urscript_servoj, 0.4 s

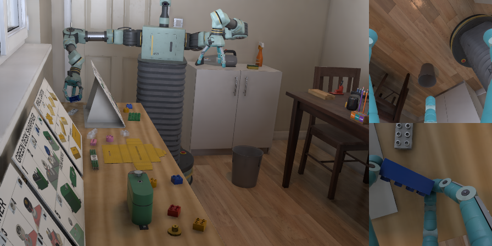R joints 91 88 -116 111 -139 43 -22, 467 -511 45, 59 -4 -81, -48 -82 -31, 45, tips 0 -75 146, 7 4 147, -8 4 147. L joints 113 42 -94 85 -120 128 -91, 527 269 305, 0 0 -100, 0 -100 0, 142, tips 0 82 147, 71 -41 147, -71 -41 147. Torso joints 255. Base. Camera 2658 -70 598, -95 9 -29, 7 99 7
servoj([1.5871, 1.5282, -2.0276, 1.9301, -2.4306, 0.7519, -0.3786]) # right
rq_move(174) # right
set_thumb([0.000, -0.075, 0.146]) # right
set_index([0.007, 0.004, 0.147]) # right
set_middle([-0.008, 0.004, 0.147]) # right
servoj([1.9651, 0.7317, -1.6408, 1.4872, -2.0931, 2.2372, -1.5950]) # left
rq_move(0) # left
set_thumb([0.000, 0.082, 0.147]) # left
set_index([0.071, -0.041, 0.147]) # left
set_middle([-0.071, -0.041, 0.147]) # left
set_torso([0.255])
set_base([0.000, 0.000, 0.0000])

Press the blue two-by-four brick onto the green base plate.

servoj([1.5563, 1.5337, -1.9970, 1.9516, -2.4640, 0.7652, -0.0111]) # right
rq_move(201) # right
set_thumb([0.000, -0.070, 0.147]) # right
set_index([0.004, 0.002, 0.146]) # right
set_middle([-0.007, 0.001, 0.145]) # right
set_base([0.000, 0.000, 0.0002])
